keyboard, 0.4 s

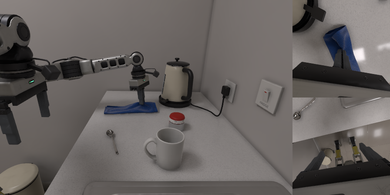R -273 214 352, 0 100 0, 2 0 -100, 110. L -14 320 754, 13 99 -6, -45 0 -89, 2. Camera 1275, 1 37 93, 100 -2 0

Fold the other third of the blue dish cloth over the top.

L> r1 w1 i2 q3 l1 x2
